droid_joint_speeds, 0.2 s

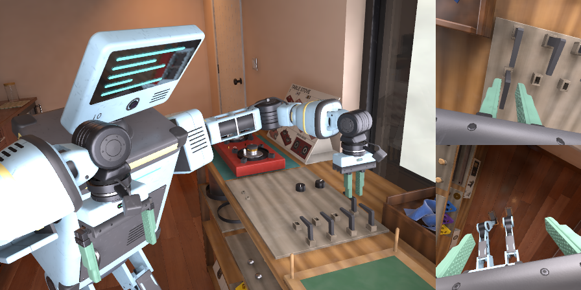R joints 137 45 -78 125 -62 103 -95, 352 -175 1110, 0 0 -100, 0 -100 0, 110. L joints -50 115 79 81 97 -89 -21, 541 480 985, 6 -5 -100, -60 -80 0, 24. Torso joints 408. Base. Camera 818 -444 1479, -61 72 -33, 78 62 -8

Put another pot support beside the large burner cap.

[0.00, 0.00, 0.00, 0.00, 0.00, 0.00, 0.00, 0.00, -0.03, 0.00, -0.02, 0.01, -0.01, 0.04, 0.00, 0.79, 0.000, 0.000, 0.000, 0.00]
